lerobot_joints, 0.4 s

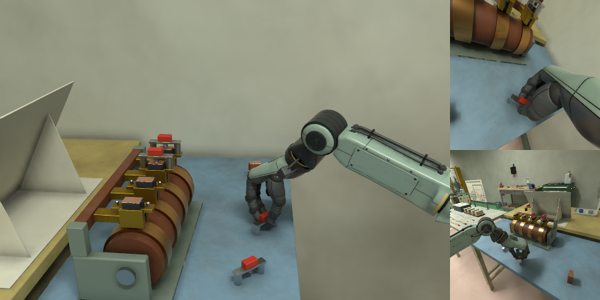R joints 29 -1 108 -10 -71 15, 506 -252 841, 0 0 -100, 72 -70 0, 11, tips 20 41 148, 31 72 150, 9 71 150, -13 51 68. Torso joints 699. Base. Camera 528 546 1332, 8 -92 -38, -100 -8 -1
{"j1.pos": 29.0, "j2.pos": -0.6, "j3.pos": 107.8, "j4.pos": -9.7, "j5.pos": -71.3, "j6.pos": 15.4, "grip.pos": 9, "thumb_x.pos": 19.9, "thumb_y.pos": 41.4, "thumb_z.pos": 148.5, "index_x.pos": 30.5, "index_y.pos": 71.6, "index_z.pos": 149.6, "middle_x.pos": 8.7, "middle_y.pos": 70.8, "middle_z.pos": 149.7, "ring_x.pos": -13.4, "ring_y.pos": 50.5, "ring_z.pos": 68.2, "t1.pos": 699.2, "forward.pos": 0.0, "left.pos": 0.0, "turn_left.pos": 0.0}

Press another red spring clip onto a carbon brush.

{"j1.pos": 28.9, "j2.pos": -0.4, "j3.pos": 109.1, "j4.pos": -9.6, "j5.pos": -72.9, "j6.pos": 15.2, "grip.pos": 0, "thumb_x.pos": 20.9, "thumb_y.pos": 58.5, "thumb_z.pos": 142.6, "index_x.pos": 28.7, "index_y.pos": 62.7, "index_z.pos": 146.7, "middle_x.pos": 7.7, "middle_y.pos": 62.1, "middle_z.pos": 145.8, "ring_x.pos": -13.4, "ring_y.pos": 50.5, "ring_z.pos": 68.1, "t1.pos": 699.2, "forward.pos": 0.0, "left.pos": 0.0, "turn_left.pos": 0.0}
